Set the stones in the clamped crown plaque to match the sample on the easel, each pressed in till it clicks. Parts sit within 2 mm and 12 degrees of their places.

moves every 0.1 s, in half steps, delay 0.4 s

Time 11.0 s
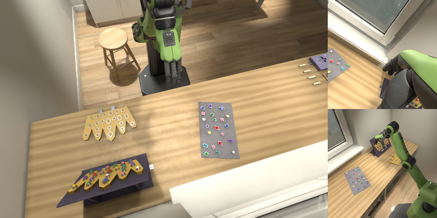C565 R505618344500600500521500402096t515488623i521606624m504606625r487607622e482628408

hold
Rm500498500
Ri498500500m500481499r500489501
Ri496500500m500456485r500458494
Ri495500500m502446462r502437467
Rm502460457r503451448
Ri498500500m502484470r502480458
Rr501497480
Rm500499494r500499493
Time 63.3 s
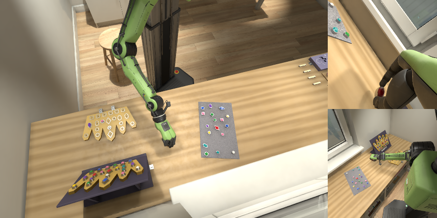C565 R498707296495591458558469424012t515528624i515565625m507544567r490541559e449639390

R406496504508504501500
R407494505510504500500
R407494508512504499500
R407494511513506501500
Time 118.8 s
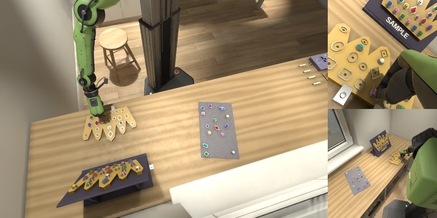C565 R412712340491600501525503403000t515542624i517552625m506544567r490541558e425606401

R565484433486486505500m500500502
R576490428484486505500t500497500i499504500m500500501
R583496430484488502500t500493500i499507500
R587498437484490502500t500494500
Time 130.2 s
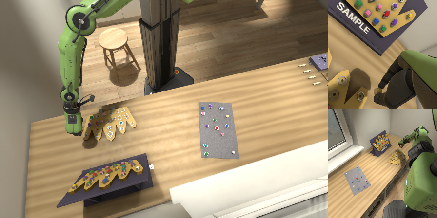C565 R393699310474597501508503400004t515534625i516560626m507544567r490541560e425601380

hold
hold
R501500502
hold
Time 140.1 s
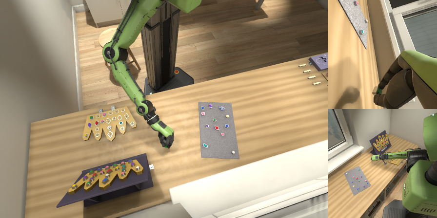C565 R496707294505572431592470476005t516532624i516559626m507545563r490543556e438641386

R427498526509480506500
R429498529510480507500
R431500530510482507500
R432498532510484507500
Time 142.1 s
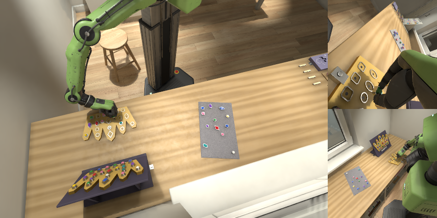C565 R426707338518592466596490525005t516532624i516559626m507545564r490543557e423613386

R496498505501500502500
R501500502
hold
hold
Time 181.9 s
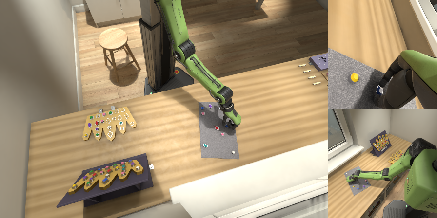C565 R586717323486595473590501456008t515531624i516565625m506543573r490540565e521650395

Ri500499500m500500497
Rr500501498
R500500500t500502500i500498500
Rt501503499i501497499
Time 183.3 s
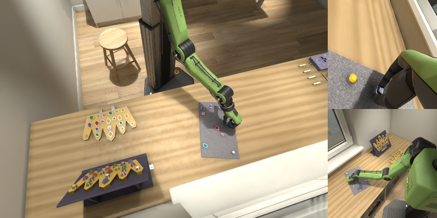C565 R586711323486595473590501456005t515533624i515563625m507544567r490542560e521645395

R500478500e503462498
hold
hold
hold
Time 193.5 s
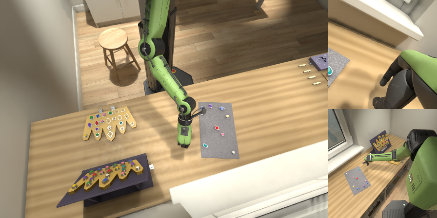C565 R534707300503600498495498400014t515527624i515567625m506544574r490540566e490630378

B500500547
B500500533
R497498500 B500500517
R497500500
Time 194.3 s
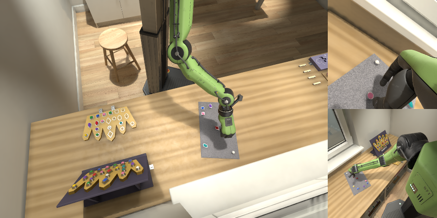C565 R577707311503600499521498402014t515527624i515567625m506544574r490540566e514630375

R504522499502498496500
R509544499503496493500t500504499i500495499m500500499r500500499
R507544500504496495500t500499500i500501500m500500501r500500501
R506530501t500503500i500497500m500500499r500500499
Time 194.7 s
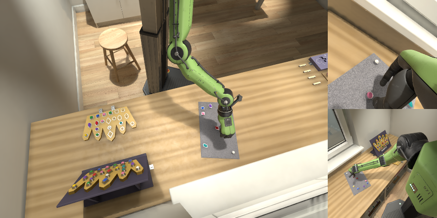C565 R577707311503600499521498402014t515527624i515567625m506544574r490540566e514630375

R502518499t500505499i501495499m500500497r500500497
R498510501
R498504501499500498500t500497501i500503501m500500502r500500501
Ri499505501m500500502r500500503
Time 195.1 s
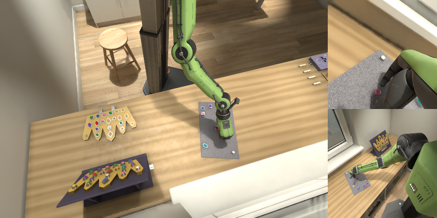C565 R578716311506600501523500403012t515528624i515566625m506544574r490540566e520631377

R500500500500500500500i499505501m500500502
Rt500502501i500498501m500500501
Rt500504500
Rt500505500i500495500
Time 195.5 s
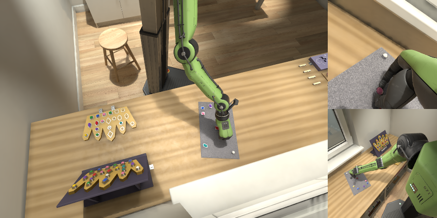C565 R578717311507600501524499403010t515529624i516564625m507543573r490540565e521631377

R500502500t500505500i501492500
Rt500504500i501492499
Rt499500500
Rt500505498i501494497m500500499r500500499
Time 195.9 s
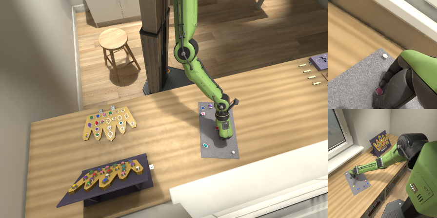C565 R578717311507600501524499403006t515533624i515563626m507543574r490540566e521631377

Rt501509497i501491497m500500497r500500497
Ri501493497
R500500500t501508498i501493498m500500497r500500497
R500490500m500500497r500500497
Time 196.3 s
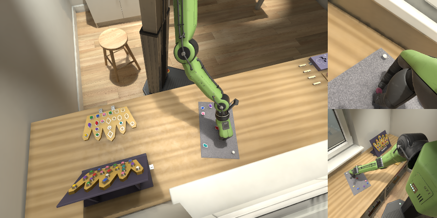C565 R578717311507600501524499403004t515533625i516559626m507543574r490540566e521630377

R497476500498502501500i501492498m500500497
R477462492495508496500m500500497r500500497
R451458486494512492500
R422468485493514490500m500500497r500501498
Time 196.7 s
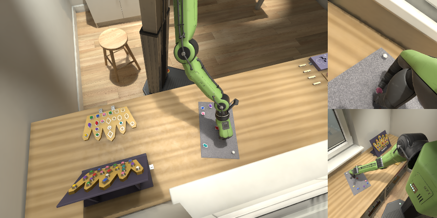C565 R578716311506600501523499403003t515533624i516560626m507544570r490540562e520631377

R403482486496516491500
R393492486498516494500
R393498486499516496500m500501499r500501499
R395500487499516496500
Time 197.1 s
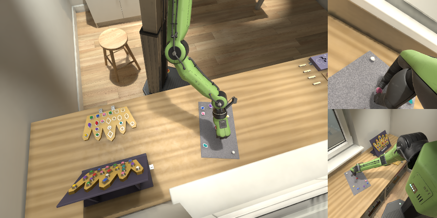C565 R569708308511599496516495401004t515533624i516559626m507544567r490541559e506628374

R393500489500516497500
R393500489502514499500
R396502489502514499500
R397502491503516500500
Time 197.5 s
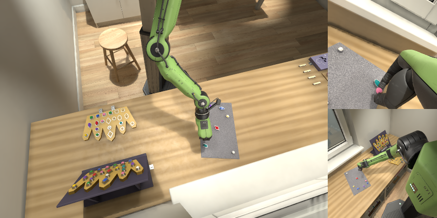C565 R543707305514599494502493400004t515533624i516560626m507545565r490542558e489621371

R395502495504518502500
R394500497502516503500
R395500502504516502500
R394500503504518502500
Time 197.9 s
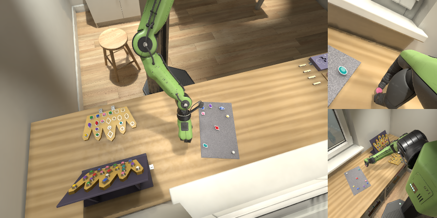C565 R521708303514599494491495401004t515533624i516560626m507545565r490542558e478612369

R394500503502518503500
R397498505502518503500
R398496509502518503500
R396494513502518503500
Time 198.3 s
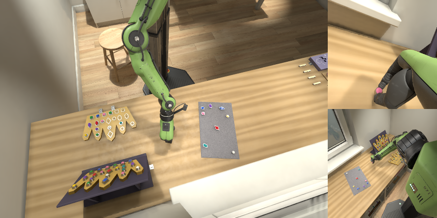C565 R501708303513599494480497402004t515533624i516560626m507545565r490542558e470605368

R394494517504518505500
R396496523504520505500
R397496528502520503500
R400498535502520503500
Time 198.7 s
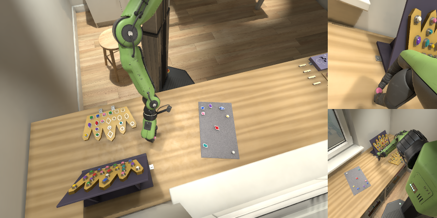C565 R479707305510599495468498405004t515533624i516560626m507545565r490542558e465599368

R402500542502520503500
R411504544502520503500
R423506543502520503500
R441508538501516502500
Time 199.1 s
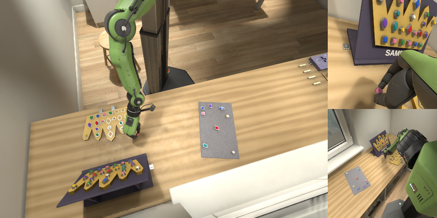C565 R454706311506600496453499412004t515533624i516560626m507545565r490542558e459596371

R459506529501512502500
R479502515
R493500507
hold
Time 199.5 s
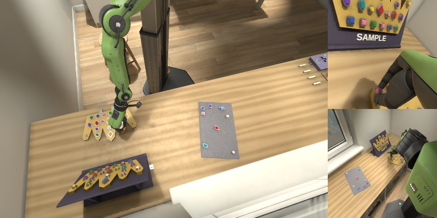C565 R440708319504600496442500418004t515533624i516560626m507545565r490542558e455596376

hold
hold
R500500500
R503506498499500498500t502508498i501493498
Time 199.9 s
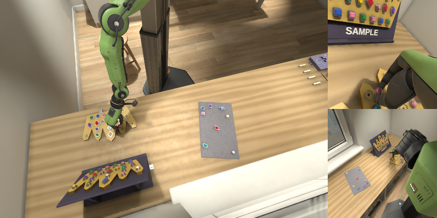C565 R438708321504600497440500420004t515533624i516560626m507545565r490542558e454596378

R509518496
R511524495499500498500
R506522495
R502518499
R499514498t500506499i500495499
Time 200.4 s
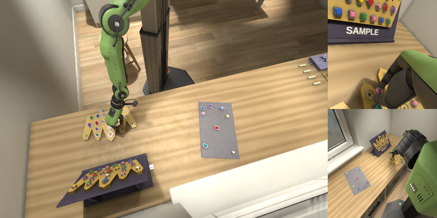C565 R439710320505600496440500420004t516533624i516560626m507545565r490542558e455598378

R500508497t500505499m500499501r500500501
R502506499m500499502r500500502
R500504500r500499502
R500506500m499500502
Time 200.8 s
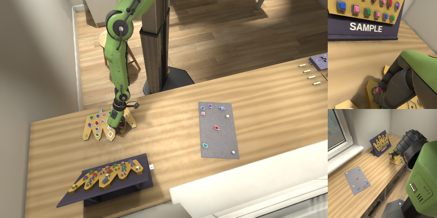C565 R439714320505600496440500420004t516534624i515560626m507545565r490542558e458604380

hold
R501506502
Rt500507498i501494498
Ri501494498m500500499
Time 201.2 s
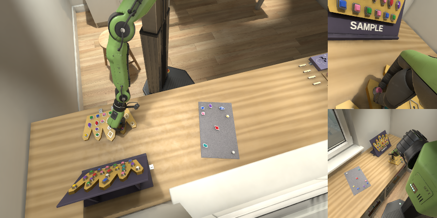C565 R439715319505600496440499420004t516533625i515560626m506544567r490541560e459605380

Rt500508497i501493498r500501499
R501498502t500504499i501496499r500500499
R501486502t500500501i500500501m500500501r500499500
R509472499497504500500t500498500i500501500r500499501
R525460497493510500500t500497500i499502499
R552462500487516502500t500494500i499506499m500500502r500500502
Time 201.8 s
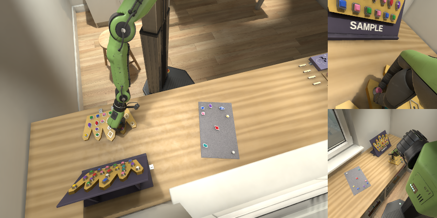C565 R439714320505600496440499420004t516533624i516561626m506544567r490542559e459605380

R576472506483520500500t499496500m500499503r500500504
R595484515482522498500t499495500i500506500m500499504r500500504
R602496522482524496500m500499503r500500504
R606506527484524495500m500500502
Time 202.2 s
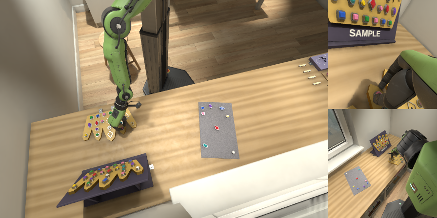C565 R445708319504599490435495424008t516530625i515562626m506544568r490541560e455597376

R606510530486524495500m500501502
R606510530489524495500
R608508530494526495500
R608506533495526494500
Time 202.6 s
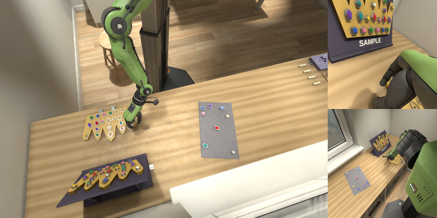C565 R468706323503597475422487439015t515526625i515568626m506543573r490541566e458600376

R606502537496526495500
R606500537498528494500
R608502533500528493500
R607502531503528493500
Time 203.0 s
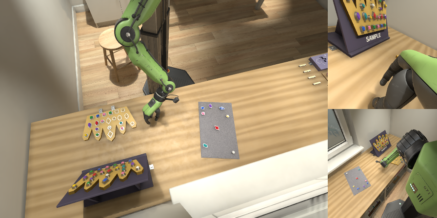C565 R488707328502595470412487454016t515525625i515569626m506544574r490541566e466613380

R605502535504528495500
R603502539505530494500
R603502539505530494500
R604502538505530494500
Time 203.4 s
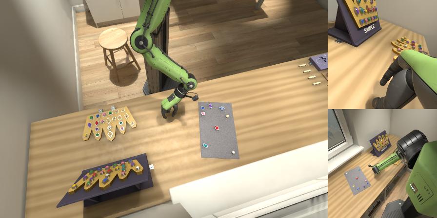C565 R513708337499595470403492475016t515525625i515569626m506544574r490541566e480626385

R601502538506530495500
R597502538506528495500
R591504538506526495500
R576504534505522496500
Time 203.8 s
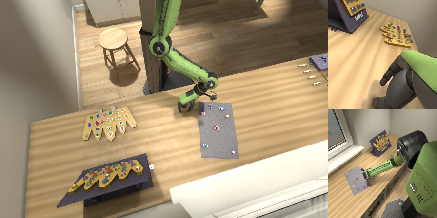C565 R532708344498596474400496495016t515525625i515569626m506544574r490541566e499635389

R554504527504518499500
R533504518503512500500
hold
hold
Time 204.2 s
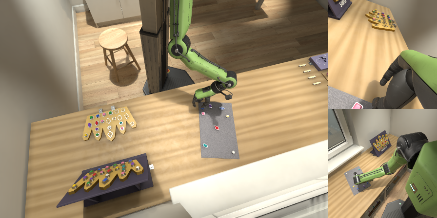C565 R552709352496598479401499515016t515525625i515569626m506544574r490541566e519638392

R500500500
hold
R499508496500498500500
R497522485502496499500
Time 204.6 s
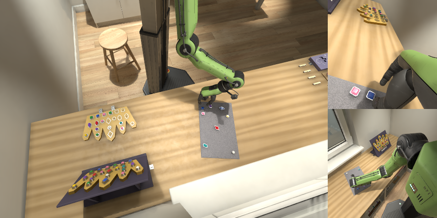C565 R555709354495598480402498519016t515525625i515569626m506544574r490541566e524638392

R497530482503496498500
R497530490
R499522498t500502500i500498500
R501516502
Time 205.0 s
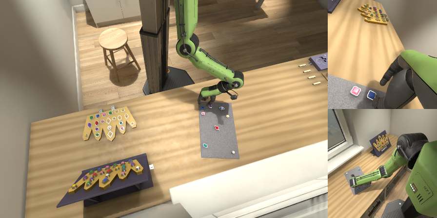C565 R555711353495598480402499518016t515525625i515569626m506544574r490541566e525638392

R501510502
R500504500500500500500
hold
Rt500504500i500495500
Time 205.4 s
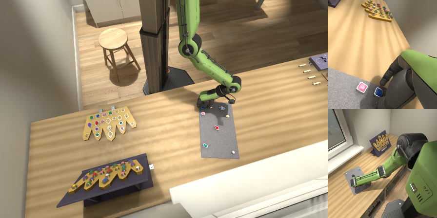C565 R555716351496598482401499517014t515527625i515567626m506544574r490541566e528638391

Rt500505500
Rt500505500i500494500
Rt500506500i501494500
R496502501t500507500i501494500
Rt500503499i500498499
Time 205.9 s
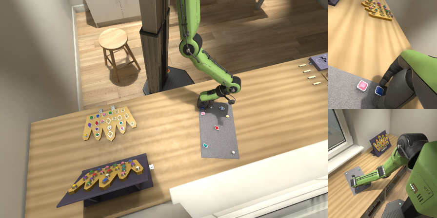C565 R555717351497598482401500517011t515529625i515565626m506544574r490541566e528637391

Rt500507498i500494498m500500499r500500499
Rt500510497i501492497m500500497r500500497
Rt500510497
Rt500511497m500500497r500500497
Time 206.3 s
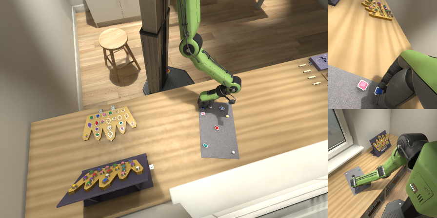C565 R555716351497598482401500517006t516531626i516560626m506544574r490541566e528637391

Rm500500497r500500497
Ri501492498m500500497
Rm500500497r500500497
hold
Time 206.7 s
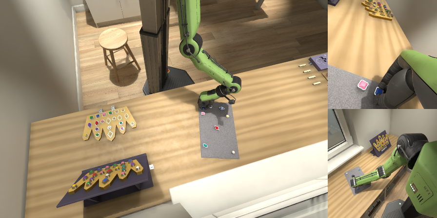C565 R555717351497598482401500517005t515531625i516559625m506544571r490541563e528637391

Rm500500497r500501498
hold
R496492501e498490501
R496476501e498474501
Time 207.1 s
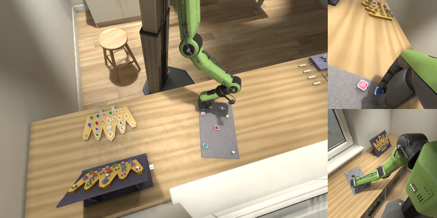C565 R555717351497598482401500517005t515531625i516559626m506544568r490541559e528637391

R497458500t501509498i501493498m500500499r500501499e497462500
R498448501t501507498i501495498m500500501r500501500e493458500
R500448500r500500501e494458499
R500454500m500500502r500499502e497458500
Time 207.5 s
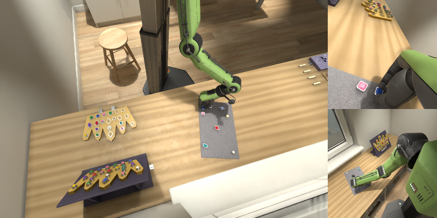C565 R555714351497598482401500517005t515532625i516559626m506544565r490542558e528635391

R499466498t501506499r500499502e504458499
Re506470501
hold
R501500502
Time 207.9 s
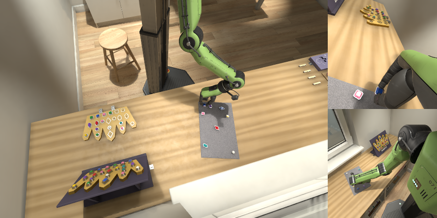C565 R555703351496598481401499517005t515532625i516560626m507544567r490542559e527626391

hold
hold
R483504497500498500500
R463508497498494501500
